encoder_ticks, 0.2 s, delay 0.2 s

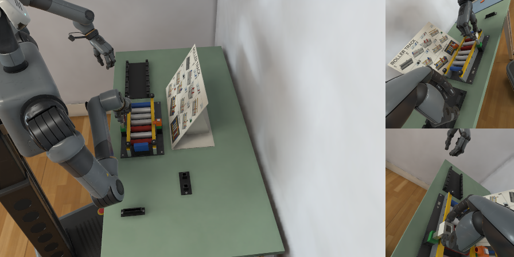R joints 13 20 -63 124 9 -76 22, 354 95 897, -1 0 -100, 60 80 -1, 9, tips 16 29 123, 25 63 125, 6 45 64, -14 42 57. L joints 26 113 -53 112 148 -41 -80, 410 419 953, 1 0 -100, -49 87 -1, 24, tips 17 -27 123, 25 -67 125, 6 -67 125, -13 -40 67. Torso joints 715. Base. Camera 74 -959 1932, 36 59 -72, 86 -51 1
2201,2281,1326,3463,2149,1188,2295,9,16,29,123,25,63,125,6,45,64,-14,42,57,2343,3333,1441,3327,3731,1580,1135,24,17,-27,123,25,-67,125,6,-67,125,-13,-40,67,715,0,0,2048

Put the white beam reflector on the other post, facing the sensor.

2196,2284,1321,3455,2141,1203,2293,0,20,44,119,24,48,120,6,44,64,-13,42,57,2343,3333,1441,3327,3731,1579,1134,24,17,-26,123,25,-67,125,6,-67,125,-13,-40,67,715,0,0,2048
